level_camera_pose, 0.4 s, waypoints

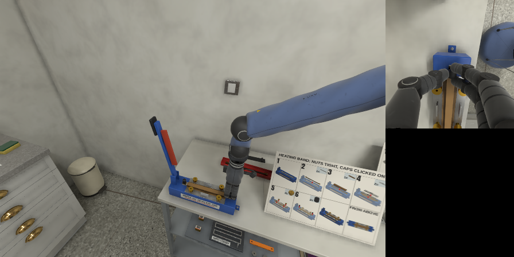R 178 662 485, 0 100 0, -34 0 -94, 2, tips 0 -13 176, 15 11 178, -15 13 177. Camera 763, 0 54 84, 100 0 0
R544666371500600500466500406002t500500500i500500500m500500500

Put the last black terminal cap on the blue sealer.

R544667371500600500466500406000t500516492i500488495m500487495
